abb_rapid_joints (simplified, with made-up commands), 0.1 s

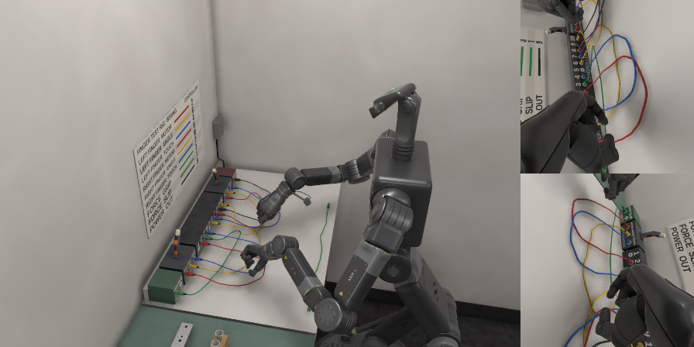R joints 23 38 -37 108 38 -58 -25, 475 -167 70, 35 -18 -92, 51 86 2, 7, tips 18 31 107, 18 63 108, 7 44 74, -10 41 66, -22 39 59. L joints 24 34 -48 112 12 -60 -18, 474 138 68, 53 36 -77, -48 87 7, 7, tips 17 -31 106, 18 -63 108, 7 -44 74, -10 -40 66, -22 -40 59. Torso joints 364. Base. Camera 106 1405 1296, 20 -83 -53, -97 -23 -1
T_ROB_R: MoveAbsJ [23.4,37.7,-37.0,108.1,37.6,-58.3,-25.0], v10, fine, tool0;
T_ROB_R: g_MoveTo 7.0;
T_ROB_R: Set_thumb [17.6,31.3,106.7];
T_ROB_R: Set_index [17.7,63.1,108.1];
T_ROB_R: Set_middle [6.5,43.7,73.8];
T_ROB_R: Set_ring [-10.1,40.6,65.7];
T_ROB_R: Set_little [-21.5,39.0,59.4];
T_ROB_L: MoveAbsJ [24.2,34.4,-48.0,112.2,12.1,-60.2,-18.5], v10, fine, tool0;
T_ROB_L: g_MoveTo 7.0;
T_ROB_L: Set_thumb [17.4,-31.5,106.2];
T_ROB_L: Set_index [18.1,-62.9,108.3];
T_ROB_L: Set_middle [6.7,-44.0,73.8];
T_ROB_L: Set_ring [-9.9,-40.3,65.9];
T_ROB_L: Set_little [-21.8,-39.6,59.2];
Set_torso [363.5];
Set_base [0.0,0.0,0.0];

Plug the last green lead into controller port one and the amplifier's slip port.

T_ROB_R: MoveAbsJ [20.7,40.5,-35.4,112.9,34.0,-66.8,-16.7], v300, fine, tool0;
T_ROB_R: g_MoveTo 6.8;
T_ROB_R: Set_thumb [17.1,30.7,107.2];
T_ROB_R: Set_index [17.6,62.8,108.1];
T_ROB_R: Set_middle [5.7,44.0,74.0];
T_ROB_R: Set_little [-21.3,39.1,59.7];
T_ROB_L: MoveAbsJ [17.8,33.0,-46.4,117.4,1.6,-66.4,-10.6], v300, fine, tool0;
T_ROB_L: Set_thumb [17.6,-31.1,106.2];
T_ROB_L: Set_index [18.1,-62.8,108.3];
T_ROB_L: Set_middle [6.7,-44.0,73.9];
T_ROB_L: Set_ring [-9.9,-40.3,65.2];
T_ROB_L: Set_little [-21.6,-39.6,59.3];
